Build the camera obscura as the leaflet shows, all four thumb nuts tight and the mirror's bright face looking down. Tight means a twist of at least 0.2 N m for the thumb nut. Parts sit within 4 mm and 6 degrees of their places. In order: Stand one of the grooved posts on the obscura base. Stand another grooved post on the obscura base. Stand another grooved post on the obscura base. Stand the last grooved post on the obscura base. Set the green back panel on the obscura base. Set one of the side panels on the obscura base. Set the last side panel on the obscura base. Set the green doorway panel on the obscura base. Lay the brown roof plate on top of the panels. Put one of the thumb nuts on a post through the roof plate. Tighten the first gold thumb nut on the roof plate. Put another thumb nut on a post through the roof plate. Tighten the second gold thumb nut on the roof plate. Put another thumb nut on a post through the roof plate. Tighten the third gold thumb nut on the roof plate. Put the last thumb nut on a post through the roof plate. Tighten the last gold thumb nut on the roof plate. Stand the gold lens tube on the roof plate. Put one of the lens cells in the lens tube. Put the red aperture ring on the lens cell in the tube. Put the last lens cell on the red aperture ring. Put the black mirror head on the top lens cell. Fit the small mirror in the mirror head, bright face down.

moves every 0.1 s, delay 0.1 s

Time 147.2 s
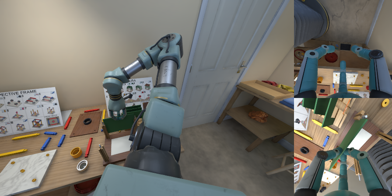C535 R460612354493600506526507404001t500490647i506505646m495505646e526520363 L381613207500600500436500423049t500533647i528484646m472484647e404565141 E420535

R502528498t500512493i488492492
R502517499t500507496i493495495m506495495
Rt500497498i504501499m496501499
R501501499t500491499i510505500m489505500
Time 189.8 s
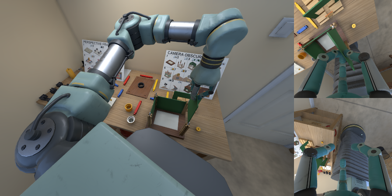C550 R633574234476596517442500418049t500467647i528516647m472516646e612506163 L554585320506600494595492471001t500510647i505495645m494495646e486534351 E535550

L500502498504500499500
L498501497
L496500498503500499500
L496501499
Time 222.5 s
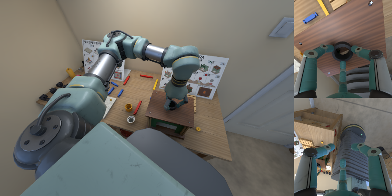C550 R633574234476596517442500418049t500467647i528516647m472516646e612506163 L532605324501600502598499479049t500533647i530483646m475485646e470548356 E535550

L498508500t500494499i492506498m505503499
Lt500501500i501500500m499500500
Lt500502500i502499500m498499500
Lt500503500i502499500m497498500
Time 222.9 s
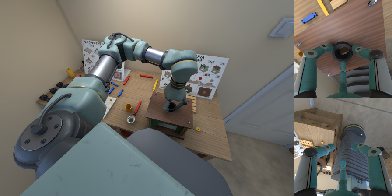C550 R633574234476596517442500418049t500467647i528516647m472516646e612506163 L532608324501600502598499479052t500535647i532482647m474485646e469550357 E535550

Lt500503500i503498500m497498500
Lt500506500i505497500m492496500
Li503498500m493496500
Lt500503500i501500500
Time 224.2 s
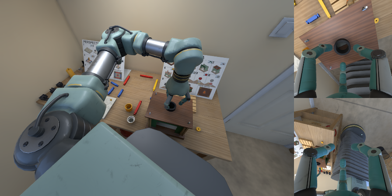C550 R633574234476596517442500418049t500467647i528516647m472516646e613506163 L533599324501600503598499479058t500536647i532481647m468481647e471543356 E535550

L571502488499502502500t500490497i488507496m513507496
L572511486499502501500t500497499i496502499m503502499
L568519484500503500500t500489497i487507496m512507496
L561531482500503499500t500502502i502499502m498499502
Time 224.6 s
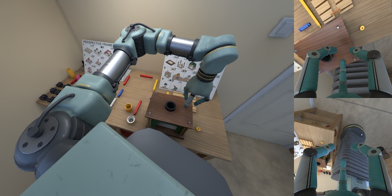C550 R633574234476596517442500418049t500467647i528516647m472516646e612506163 L555598321499600501597501477033t500525645i521488645m479488645e492542350 E535550

L553541481500503499500
L540554482t500505502e541541478
L529563483500502498500e530549482
L518571487500502498500e518554487
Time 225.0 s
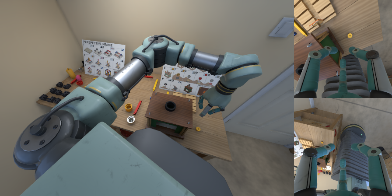C550 R633574234476596517442500418049t500467647i528516647m472516646e612506163 L574610315498600500597502474036t500526647i522487646m478487647e509549342 E535550

L510572490e510555489
L503561493e506544491
L499546495500501499500e501534494
L498527497
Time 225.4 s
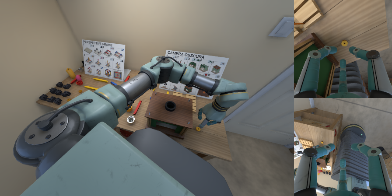C550 R633573234476596517442500418049t500467647i528516647m472516646e612505163 L579633311499600500596501473037t500527647i523487647m477487647e514566338 E535550

L498514498
hold
L498501500
hold
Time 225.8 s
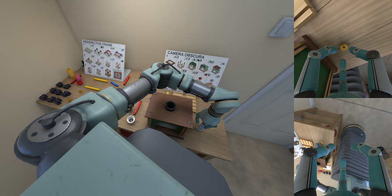C550 R633574234476596517442500418049t500467647i528516647m472516646e612506163 L579640311500600500596500472037t500527647i523487647m477487647e514571337 E535550

L498499500
hold
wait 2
L500505499
L500512498
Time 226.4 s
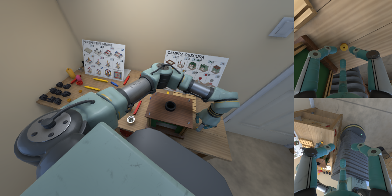C550 R633574234476596517442500418049t500467647i528516647m472516646e612506163 L578640311500600500596500472037t500527647i523487647m477487647e514571337 E535550

L500519498
L499521498
L499519499
L499515499
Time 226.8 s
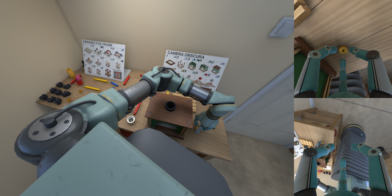C550 R633574234476596517442500418049t500467647i528516647m472516646e612506163 L579646310500600500596500472037t500527647i523487647m477487647e514574336 E535550

L499509499
L498505499
hold
hold
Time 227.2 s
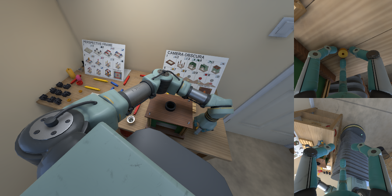C550 R633574234476596517442500418049t500467647i528516647m472516646e612506163 L579650310500600500596500472037t500527647i523487647m477487647e514577335 E535550

L499499500
Lt500491500i493504500m505503500
Lt500489500i491505500
Lt500495500i495503500m505503500
Lt500498500i499501500m505503500
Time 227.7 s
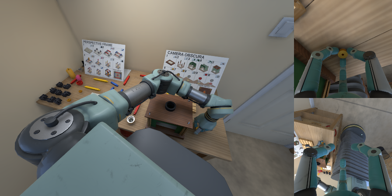C550 R633574234476596517442500418049t500467647i528516647m472516646e612506163 L579650310500600500596500472027t500520647i518489647m480488647e514577335 E535550

Lt500498499i497502499m502501499
Lt500494498i493504497m505503497
Lm505503497
Lt500493497i492505496m506504497
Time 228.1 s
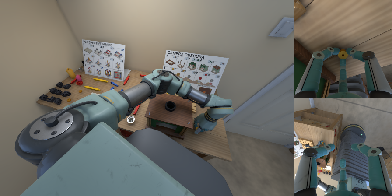C550 R633574234476596517442500418049t500467647i528516647m472516646e612506163 L579650310500600500596500472021t500518647i516490647m484490646e514577335 E535550

L499497500t500493497i492506496m507504497
L499494500t500492497i491506496
L499488500m508505496
L499481500i491506495
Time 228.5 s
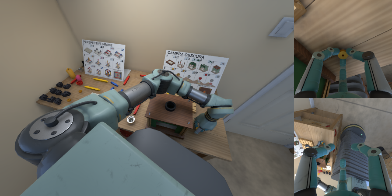C550 R633574234476596517442500418049t500467647i528516647m472516646e612505163 L579649310500600500596500472020t500517647i515490647m484490646e514577335 E535550

L499476500
L499474500t500492496i491507495
L499478499
L499486499i491507495m509505496
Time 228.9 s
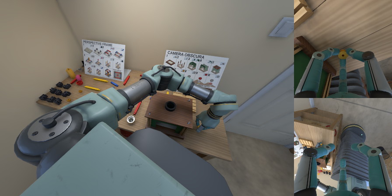C550 R633574234476596517442500418049t500467647i528516647m472516646e612506163 L579642310500600500596500472020t500517647i515490646m484491646e514573336 E535550

Lt500491496
Li490507495
Lm509506495
hold
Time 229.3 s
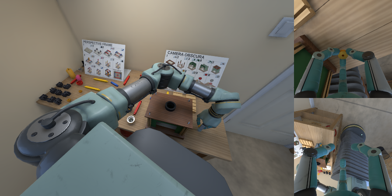C550 R633574234476596517442500418049t500467647i528516647m472516646e612506163 L579640310500600500596500472020t500517646i515490646m484490646e515570337 E535550

L498497500i489508494m510506495
L497488501t500490496
L496476504
L495458510498500499500
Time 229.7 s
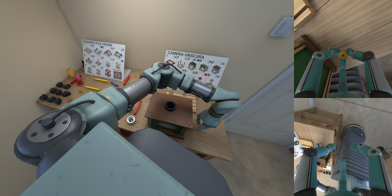C550 R633574234476596517442500418049t500467647i528516647m472516646e612505163 L579639310500600500596500472020t500517646i515490646m484491646e514570337 E535550

L493444516t500490495
L491436522497500500500
L489436526497500500500
L486439529498500500500e481462512
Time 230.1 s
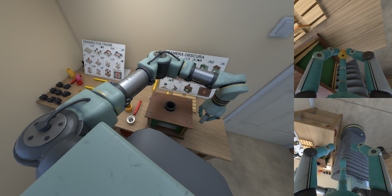C550 R633574234476596517442500418049t500467647i528516647m472516646e612506163 L577625315501600499596499472020t500517646i515490646m484490646e511560341 E535550

L482443531500500500500e478466512
L473449535502500500500e471466514
L465457537503500501500e466469515
L460473536
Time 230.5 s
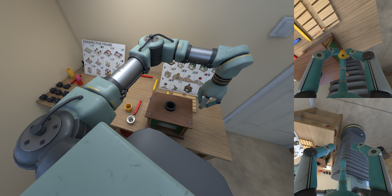C550 R633573234476596517442500418049t500467647i528516647m472516646e612506163 L571604326501600498596498472020t500517646i515490646m484490646e504548345 E535550

L461490530
L472503519
L484508509501500500500
L494508502
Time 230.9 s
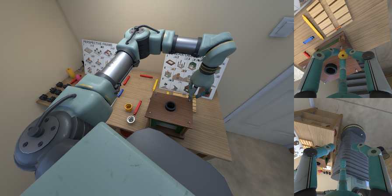C550 R633573234476596517442500418049t500467647i528516647m472516646e612506163 L561601335500600499596499472020t500517646i515490646m484490646e492543350 E535550

L498506500
hold
hold
hold
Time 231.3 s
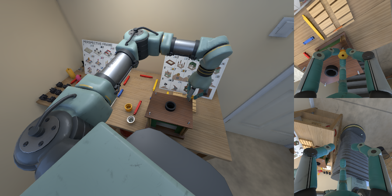C550 R633574234476596517442500418049t500467647i528516647m472516646e612506163 L560603336500600500596500472020t500517646i515490646m484490646e491544351 E535550

hold
Li488509493m509507495
hold
L498500499
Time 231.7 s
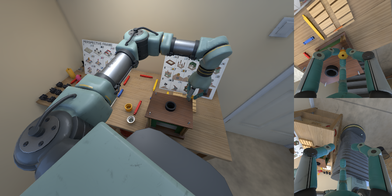C550 R633574234476596517443500418049t500467647i528516647m472516646e612506163 L560603336500600500596500472020t500517646i515490646m484491646e491544351 E535550

L498502499
L497504499
L497506499
L497507499
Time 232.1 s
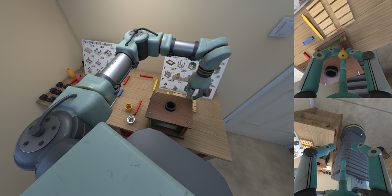C550 R633574234476596517442500418049t500467647i528516647m472516646e612506163 L560604335500600500596500472020t500517646i515491646m484491646e491545351 E535550

L498508499
L499507500
L499504500
hold
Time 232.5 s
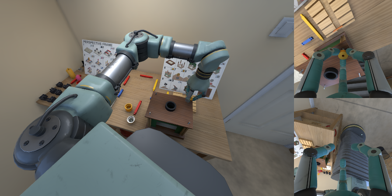C550 R633574234476596517442500418049t500467647i528516647m472516646e612506163 L559606335500600500596500472019t500517646i515491646m484491646e490546351 E535550

hold
Li490509494m509506496
hold
L498502500
L498498499
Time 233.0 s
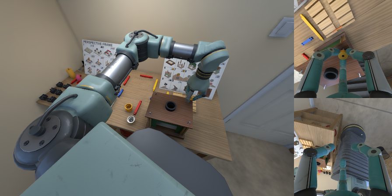C550 R633574234476596517442500418049t500467647i528516647m472516646e612506164 L560606336501600500596499472019t500517646i514491646m484491646e491547351 E535550

L498494499
L499494500
L499494500
L500496500
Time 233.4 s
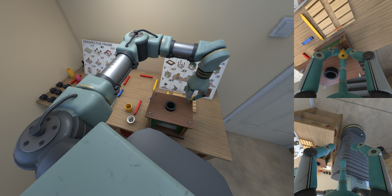C550 R633574234476596517442500418049t500467647i528516647m472516646e612506163 L559606335500600500596500472020t500517646i515491646m484491646e490546351 E535550

hold
L499500500
L499502500
L499505500
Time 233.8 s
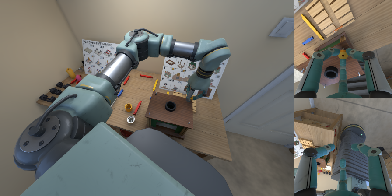C550 R633574234476596517442500418049t500467647i528516647m472516646e612506163 L560605335500600500596500472020t500517646i515491646m484491646e491545351 E535550

L499507500
hold
L499503499
hold
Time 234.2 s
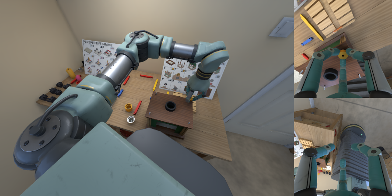C550 R633574234476596517442500418049t500467647i528516647m472516646e612506163 L560607336500600500596500472020t500517646i515491646m484491646e491547351 E535550

hold
hold
L498502500
L498505500499503500500
L498505499500522500500t499489495m510506495
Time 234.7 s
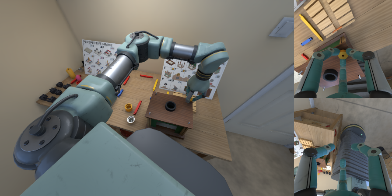C550 R633574234476596517442500418049t500467647i528516647m472516646e612506163 L560608335500600500596500472020t500517646i515491646m484491646e491547351 E535550

L498502499500543500500
L498500499501561500500
L497500499500568500500t499489495i491510494e500491499
L498499499500570500500
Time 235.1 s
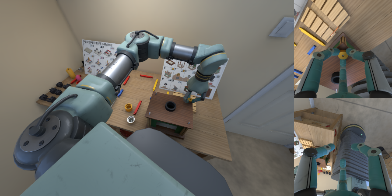C550 R633574234476596517442500418049t500467647i528516647m472516646e612506163 L560609335500600500585500448020t500517646i515490646m484491646e491546351 E535550

L498499500500571500500
L498499500500571500500
L498499500500571500500
L498500500500571500500
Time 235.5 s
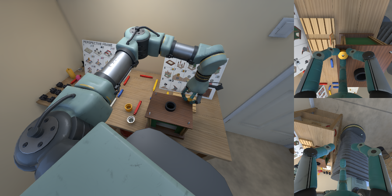C550 R633574234476596517442500418049t500467647i528516647m472516646e612506163 L560609335500600500514500401020t500517646i515491646m484491646e491542350 E535550

L498500500500571500500
L499500500500572500500
L499500500500568500500t499492497i493507497m507505497
L499500500500549500500t500497499i497502499m502502499
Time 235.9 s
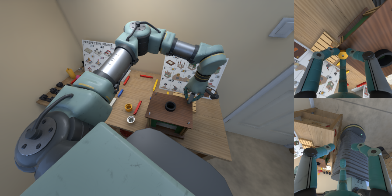C550 R633574234476596517442500418049t500467647i528516647m472516646e612506163 L560609335500600500439500421020t500517646i515491646m484491646e491538350 E535550

L498500500500528500500t500501500i501500500m499500500
Lt500502500i502499500m498499500
Lt500503500i503499500m497498500
Lt500504500i503499500m497498500
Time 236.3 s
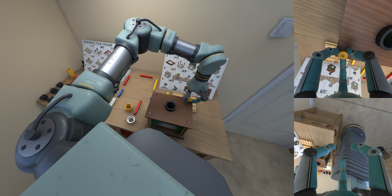C550 R633574234476596517442500418049t500467647i528516647m472516646e612506163 L560610335500600500411500454023t500519646i516489646m483490646e492537349 E535550

Lt500503500
Lm499499500
L499498499500495500500t500501500i502500500e502505500
L499497500500475500500t500501500m499499500
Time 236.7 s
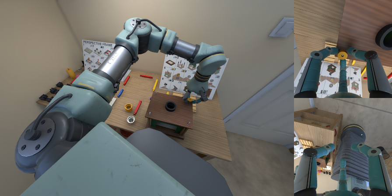C550 R633574234476596517442500418049t500467647i528516647m472516646e612506163 L559610335500600500411500454030t500523646i519488646m480488646e491537349 E535550

L499497500500451500500t500502500
L498497500500431500500i501499500
L498498500500423500500
L498498499500420500500
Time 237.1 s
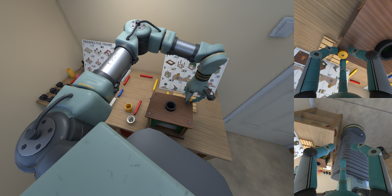C550 R633573234476596517442500418049t500467647i528516647m472516646e612506163 L560609335500600500437500422032t500524646i521488646m479488646e491538350 E535550

L499498499500420499500e499515503
L499498499500420500500
L499499500500420500500
L499499500500420500500
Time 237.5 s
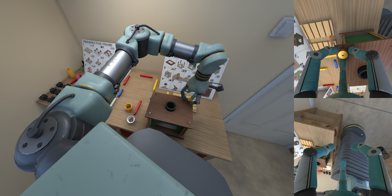C550 R633573234476596517442500418049t500467647i528516647m472516646e612506163 L560609335500600500510500400033t500525646i521488646m479488646e491542351 E535550

L499499500500419500500
L498499500500419500500e500518502
L498499500500420500500
L498498500500420500500
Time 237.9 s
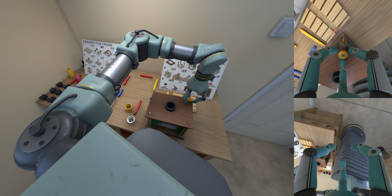C550 R633574234476596517442500418049t500467647i528516647m472516646e612506163 L560609335500600500590500455033t500525646i521488646m479488646e491547351 E535550

L499499500501420500500
L499499499500420500500
L499499499500420500500e503520500
L498499499500420500500
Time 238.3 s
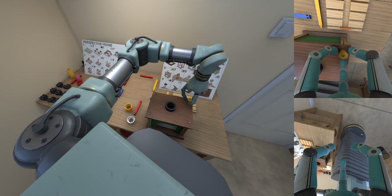C550 R633574234476596517442500418049t500467647i528516647m472516646e612506163 L560609336500600500591500542033t500525646i521488646m479488646e491553351 E535550

L498499500500420500500
L498499500500420500500
L498499499500420500500e505523497
L498499499500419500500
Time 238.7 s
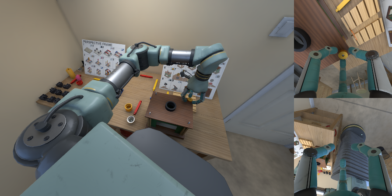C550 R633573234476596517442500418049t500467647i528516647m472516646e612505163 L559609336500600500524500597033t500525646i521488646m479488646e491558351 E535550

L498499499500424500500t500496500i497502500m502502500
L499499500500444500500t500495500i496503500m503502500
hold
Lt500495500i496503500m503502500
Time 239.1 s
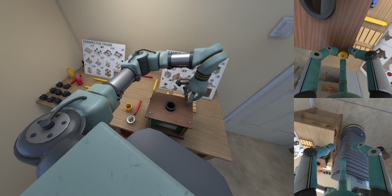C550 R633573234476596517442500418049t500467647i528516647m472516646e612506163 L559609335500600500444500583028t500522646i519489647m480489646e492565351 E535550

Lt500496500i496502500m503502500
L498499499m504502500
L498499499500500500500t500498499i497502498m503501499
Lt500495497i492505495m507504496
Lt500491495i488507493m512507493
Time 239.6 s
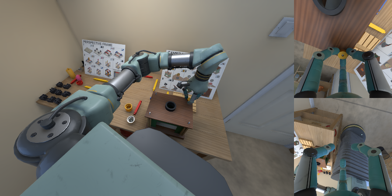C550 R633574234476596517442500418049t500467647i528516647m472516646e612506163 L559609335500600500436500577022t500518647i516491647m482490647e492566350 E535550

Lt500492496i490506495m510506495
Lt500493497m509505496
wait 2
L499498500500524500500e498487502
L499498500500548500500
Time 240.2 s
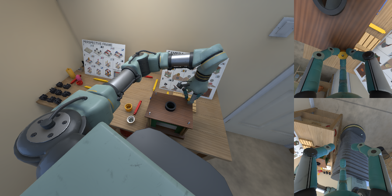C550 R633574234476596517442500418049t500467647i528516647m472516646e612506163 L559609335500600500436500577020t500517646i516491646m483491646e492566350 E535550

L498498500500569500500
L498498500500576500500
L498498500500577500500t500492497i490507495m511505495
L499498499500578500500t500492496i489507494m512505494
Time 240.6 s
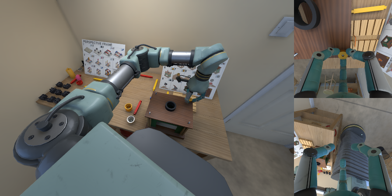C550 R633573234476596517442500418049t500467647i528516647m472516646e612505163 L559608335500600500492500600020t500517646i515491646m483491646e491559351 E535550

L499498499500578500500
L499498499500578500500e499486500
L498498500500578500500
L498498500500578500500
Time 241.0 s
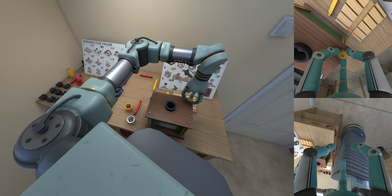C550 R633573234476596517442500418049t500467647i528516647m472516646e612505163 L560609335500600501571500571020t500517646i515491646m483491646e491552351 E535550

L499498500500578500500
L499498499500578500500i490508495
L499498499500578500500
L499498499500578500500
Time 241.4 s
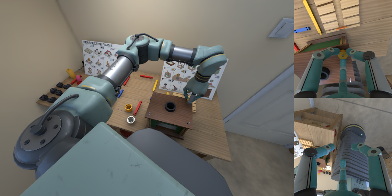C550 R633575234476596517443500418049t500467647i528516647m472516646e612506163 L560610335500600501600500491020t500517646i515491646m483491646e491548351 E535550

L498498499499578500500
L498498499499578500500e500491498
L498498500499578500500
L499499500500578500500
